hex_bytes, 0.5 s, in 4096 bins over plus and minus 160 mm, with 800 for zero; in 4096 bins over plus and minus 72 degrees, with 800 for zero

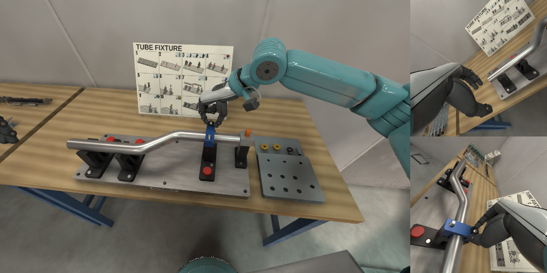R 19 323 349, -3 100 -1, -90 -2 44, 8, tips 15 31 125, 15 64 126, 6 45 65. L -411 241 178, 0 100 0, 0 0 -100, 50, tips 15 -14 125, 24 -80 126, 7 -79 125. Base. Camera 1337, 0 75 67, 100 0 0

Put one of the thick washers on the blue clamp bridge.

7C6782646801800820D8F7F278A80E7F987F810800800800800800800800800800798800800800800800800800800800800800800
